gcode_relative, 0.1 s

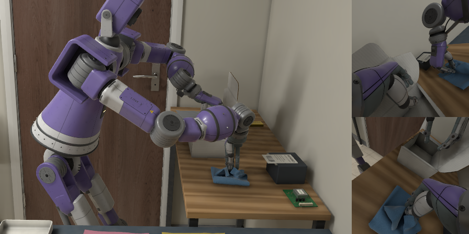R 527 -2 38, 5 -29 -95, -17 94 -30, 0, tips 15 38 125, 22 51 126, 5 48 126, -13 47 122. L 450 160 143, 25 0 -97, -97 1 -25, 34, tips 15 -22 124, 21 -71 125, 4 -71 125, -13 -72 122. Base. Camera 539 -1510 748, -14 93 -33, 98 17 6

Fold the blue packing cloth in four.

T1 G91 G1 X0.0 Y0.0 Z0.0 A0.0 B0.0 C0.0 S0.3
